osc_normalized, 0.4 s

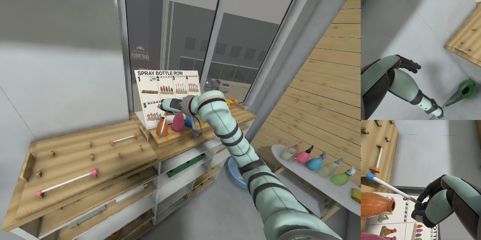R 593 -241 181, 71 -22 -66, 52 81 29, 0, tips 14 30 91, 16 44 92, 5 37 56. L 411 372 336, 0 0 -100, -100 0 0, 81, tips 13 10 103, 18 -89 104, 3 -90 105. Base. Head -31 19. Camera 226 -48 415, 68 -49 -55, -50 -85 15

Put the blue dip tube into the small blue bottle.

[0.057, -0.560, 0.241, -0.309, -0.324, 0.276, 1.00, 0.000, 0.000, 0.000, 0.000, 0.000, 0.000, 0.000, 0.000, 0.000, 0.000, -0.002, 0.000, 0.000, 0.000, 0.000, -1.00, 0.000, 0.000, 0.000, 0.000, 0.000, 0.000, 0.000, 0.000, 0.000, 0.000, 0.000, 0.000, 0.000, 0.000]
